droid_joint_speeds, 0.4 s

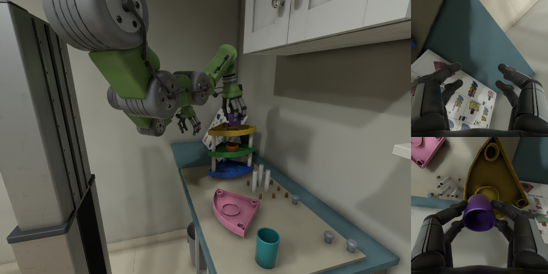R joints -48 36 43 37 120 137 74, 504 230 297, 20 2 -98, -15 99 -1, 39, tips 19 -27 146, 18 28 146, -18 27 146, -18 -27 146. L joints 51 -5 35 93 125 144 24, 357 528 167, 16 14 -98, -66 75 0, 66, tips 18 41 147, 18 -41 147, -18 -41 147, -18 41 147. Torso joints 847. Base. Camera 147 -586 478, 25 92 -29, 96 -26 0

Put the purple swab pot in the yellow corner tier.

[-0.04, 0.07, -0.21, 0.03, 0.13, -0.19, 0.16, 0.81, 0.000, 0.000, 0.000, 0.000, 0.000, 0.000, 0.000, 0.000, 0.000, 0.000, 0.000, 0.000, 0.00, 0.00, 0.00, 0.00, 0.00, 0.00, 0.00, 0.48, 0.000, 0.000, 0.000, 0.000, 0.000, 0.000, 0.000, 0.000, 0.000, 0.000, 0.000, 0.000, 0.000, 0.000, 0.000, 0.000]
